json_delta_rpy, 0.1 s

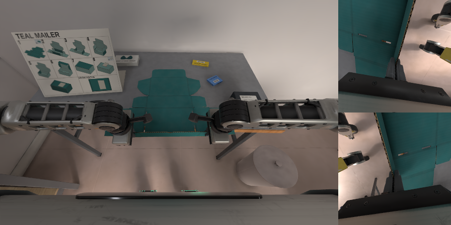R 320 -157 59, 20 1 -98, 98 1 20, 2. L 317 148 57, 20 0 -98, -98 -1 -20, 2. Base. Head 0 56. Camera 111 0 520, 56 0 -83, 0 -100 0

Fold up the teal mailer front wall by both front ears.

{"right": {"position": {"x": 1.0, "y": 0.0, "z": 0.0}, "rotation": {"roll": -0.5, "pitch": 0.0, "yaw": 2.0}, "grip": 0.00}, "left": {"position": {"x": 1.0, "y": 0.0, "z": 0.0}, "rotation": {"roll": 0.5, "pitch": 0.0, "yaw": -2.5}, "grip": 0.00}}
